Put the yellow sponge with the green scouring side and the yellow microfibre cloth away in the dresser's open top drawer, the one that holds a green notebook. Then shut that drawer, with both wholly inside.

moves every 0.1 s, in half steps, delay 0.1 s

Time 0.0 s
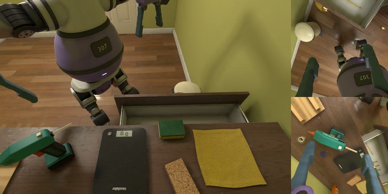C551 R421562289500600500570500571100e347524315 L504559380500600500430500429100e537518452

hold
R515504503502510499500
R539512507503524496500
R566520511503540496500
R586524514504554494500
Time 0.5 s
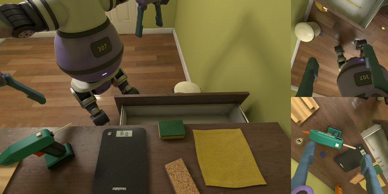C551 R427564290501600501579498561100e350523314 L504559381500600500430500429100e537518452

R596528516505560493500
R599530517504562491500e569482494
R599530517504562491500e568484497
R599530517504562491500e571490497
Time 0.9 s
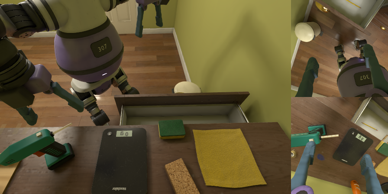C551 R450571294508600503599492514100e368518312 L504559381500600500430500429100e537517452

R598534515506562490500e576494499
R598536515506562490500
R598538515507560492500
R596538516508560494500
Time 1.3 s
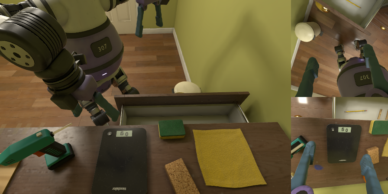C551 R469578297514599502596488473100e381518312 L504559380500600500430500429100e537518452

R594540517510560493500
R593542515512558492500
R595544514513558491500
R595544514513558491500e579524522
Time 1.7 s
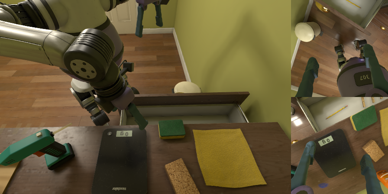C551 R490587301519598503574488434100e399521314 L504559381500600500430500429100e537517452

R593546515513556491500
R591546516512556492500
R590548512512556492500
R590546512512554492500
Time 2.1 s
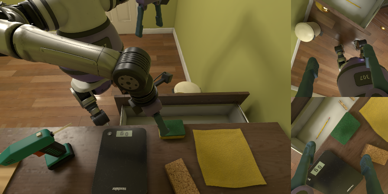C551 R510597304526597504539493408100e417528320 L504559380500600500430500429100e537517452

R578540512511548495500
R559532510509538495500
R536520504504524495500
hold
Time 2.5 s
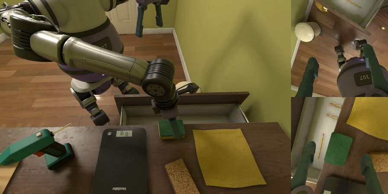C551 R525605307530595503507500400100e433539329 L505559381500600500430500429100e537517452

hold
hold
hold
R500500500
R500504500500500500486
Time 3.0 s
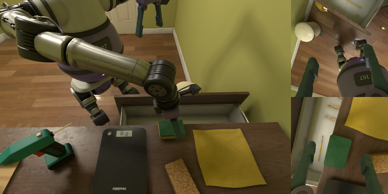C551 R526605307530595502505500400100e434540330 L504559381500600500430500429100e537518452

R496522497
R494540496499502498482
R495550498
R496550500
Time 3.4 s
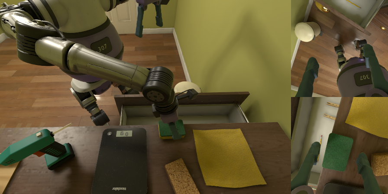C551 R525611306531595501504500400082e433542329 L504559380500600500430500429100e537518452

R497546499
R499536498
R500520500
hold
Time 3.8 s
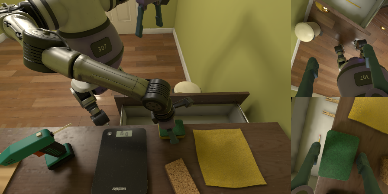C551 R524620306531595501504500400082e433547329 L504559380500600500430500429100e537518452

R500500500
R500500500500500500465
hold
hold
hold
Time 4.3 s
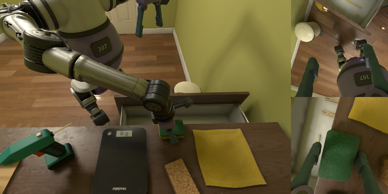C551 R525621306531595501504500400070e433547329 L504559380500600500430500429100e537518452

hold
hold
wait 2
R496470506503500501500
R494444519
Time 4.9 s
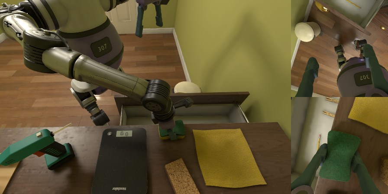C551 R525620306531595501504500400049e433547329 L504559381500600500430500429100e537518452

R483448549500502500500e473426487
R468476582500504500500
R457498596e466438486
R457508596501502502500e472460490
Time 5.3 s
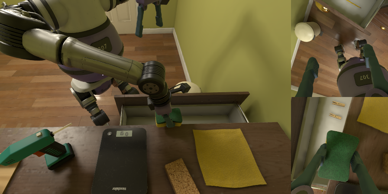C551 R519611319531595501502500400049e426530326 L504559381500600500430500429100e537518452

R463510586501502502500
R471508571
R485506541
R496502513
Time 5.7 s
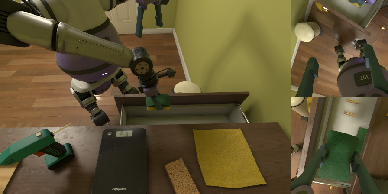C551 R512613335531595500501500400049e424525326 L504559381500600500430500429100e537517452

hold
hold
R496528502e500524491
R490558503500502500500e502542486
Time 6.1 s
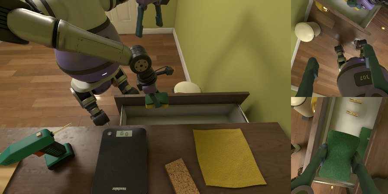C551 R512613337531595501501500400049e424524326 L504559381500600500430500429100e537517452

R485582506e501554484
R485590506e502562486
R484598508e502578486
R487598505
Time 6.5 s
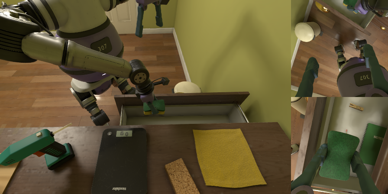C551 R509630338530595501500501400049e425536323 L504559381500600500430500429100e537518452

R491600505e506574499
R494598505e506582504
R496594505e507574510
R499586503
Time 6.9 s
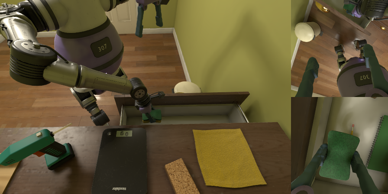C551 R507654340530595501500501400049e427558323 L504559381500600500430500429100e537518452

R501570502e506554515
R501550502e498550510
R500534500e496536506
R499524498499502498521e497522504
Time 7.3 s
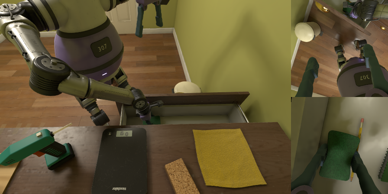C551 R507668340530595501500501400049e427568326 L504559380500600500430500429100e537517452

R500514500
hold
hold
hold
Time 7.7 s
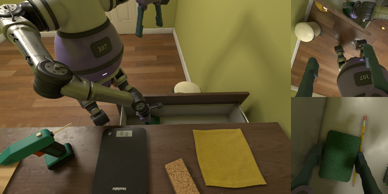C551 R507671340531595500500500400070e427570326 L504559381500600500430500429100e537518452

hold
R500468500
R502436499
R509416495499500498500
R516408496500502496500
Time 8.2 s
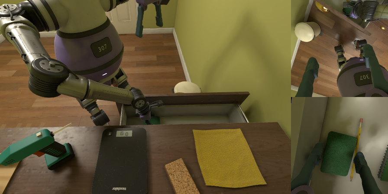C551 R507664340531595500500500400070e426565324 L504559380500600500430500429100e537518452

R529402492498508487500
R539402489497512481500e494440492 Le500498500
R545404486495512478500e495444496
R547404487495512478500e497448499
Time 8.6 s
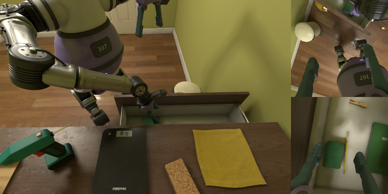C551 R514640338542591495493498400070e424549321 L504559380500600500430500429100e537517452

R547404487496512479500
R550404483495512478500
R552414471496512475500
R558424455496514475506
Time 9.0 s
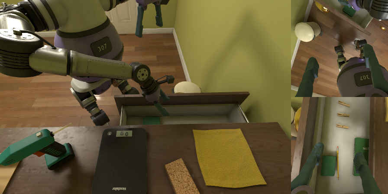C551 R523622335554584489485497401070e423542321 L504559381500600500430500429100e537517452

R559448436496514475500
R560470420494512476510e513516507
R557490410495512478500e519530511
R555502406495512478504e523540515
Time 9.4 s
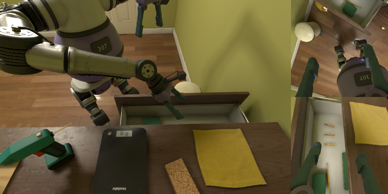C551 R536609321567572480474498403080e425542322 L504559381500600500430500429100e537517452

R552506408495512478500
R547508413494510480500
R538518429496508484500
R527530443496506488500
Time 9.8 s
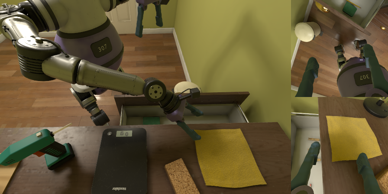C551 R548610302575561473466499406084e431552327 L504559380500600500430500429100e537518452

R516538460
R507540474
R503526487
R501510497
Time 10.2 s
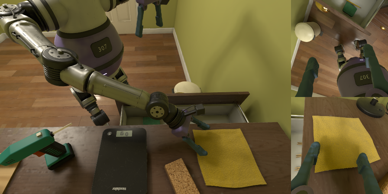C551 R551617293577557470464500407084e436563333 L504559380500600500430500429100e537518452

hold
R500502500
hold
hold
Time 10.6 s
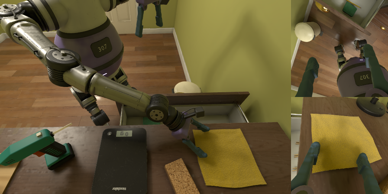C551 R552618292577556470464500407084e436564334 L504559381500600500430500429100e537518452

R500502500
R502508499502502499500
R504514500501502497500
R503514501
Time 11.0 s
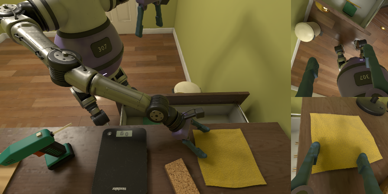C551 R552619292577556469463500407084e437565334 L504559381500600500430500429100e537518452

R500508500
hold
R500504500
hold
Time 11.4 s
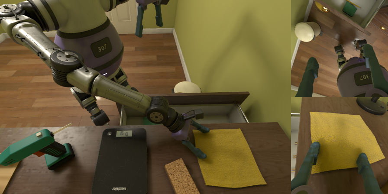C551 R552621292577555469463500407084e437567336 L504559381500600500430500429100e537518452

R500504500501500502490
R500504500501500502490
R498504501500500500490
hold
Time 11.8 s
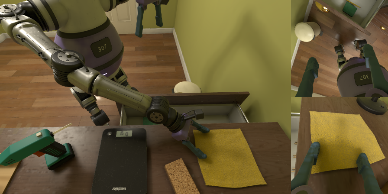C551 R552621292577556469463500407084e438567336 L504559381500600500430500429100e537518452

hold
R498506501
hold
R496506502501500502490
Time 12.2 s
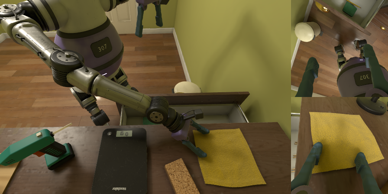C551 R552621292577555469463500407074e437567336 L504559381500600500430500429100e537518452

R496508502501500502490
R496508502500500500490
hold
R496510502501500502490
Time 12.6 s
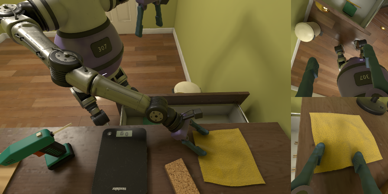C551 R552621292578555469463500407064e437566335 L504559381500600500430500429100e537518452

R496510502503500501490
R496510502503500501490
R496512502501500502490
R497512504501500502490
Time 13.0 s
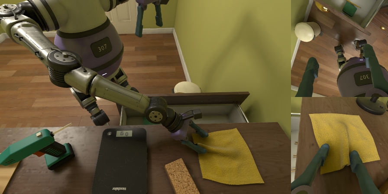C551 R551621292578555469463500407045e436566334 L504559381500600500430500429100e537518452

R497510504501500502490
R499510503501500502490
R499510503502500504490
R499510503503500501490
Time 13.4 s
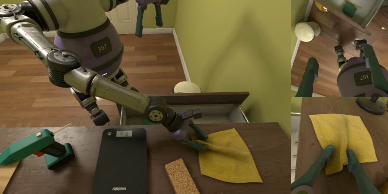C551 R551621292578555469463500407026e436566334 L504559381500600500430500429100e537518452

R499510503503500501490
R498510501501500502491
R499510503501500502492
R499508503
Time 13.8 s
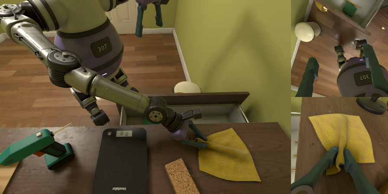C551 R551621292577555469463500407007e436566334 L504559381500600500430500429100e537518452

R499508503501500502495
R499504503
R500482509502498504500
R500456513503496505500
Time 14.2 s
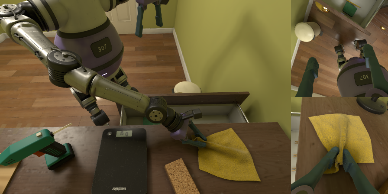C551 R551621293577556469463500407004e436566334 L504559381500600500430500429100e537518452

R502424517501494506500
R503406523502492508500
R503400528503492510500
R502404535501490511500
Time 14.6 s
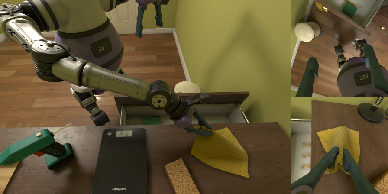C551 R552604297575560473467500406004e434555330 L504559381500600500430500429100e537518452

R500414547502486513500
R500428561504484516500
R499448577504480521500
R497462591504476525500
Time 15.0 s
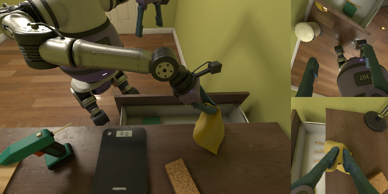C551 R552586309571568482477498403004e433544329 L504559380500600500430500429100e537518452

R497472598505476527500
R496478597506476524500
R496482583504480521500
R495486565504484516500
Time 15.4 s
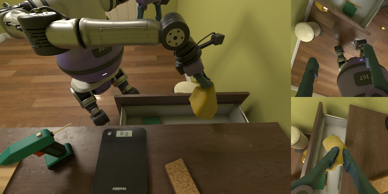C551 R551580330559581496495499400004e438538335 L504559381500600500430500429100e537518452

R499492537503490510500
hold
R500502500
hold
